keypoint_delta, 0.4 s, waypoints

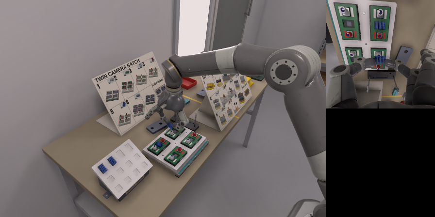R 33 638 760, -4 100 2, -78 -4 62, 22, tips 0 -26 158, 30 110 168, 0 19 160, -30 116 164. Base. Camera 739, 0 59 81, 100 0 0

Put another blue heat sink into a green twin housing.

R516536525497498504520501486t500502499i500500500m500497499r500501500 B500500500
